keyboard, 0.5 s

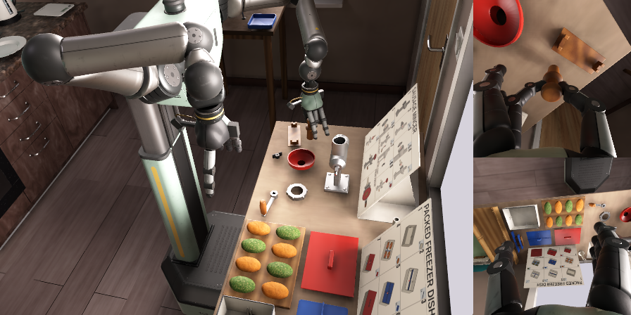R -115 680 719, 0 100 0, 28 0 96, 126, tips 0 -75 145, 23 74 147, 0 74 147, -23 74 147. L 167 1054 1322, 1 100 0, -37 0 93, 16, tips 0 18 144, 23 -79 145, 0 -16 146, -23 -87 142. Base. Camera 1154, -8 67 74, 99 11 0

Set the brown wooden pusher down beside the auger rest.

L> a6 f11 w1 x15
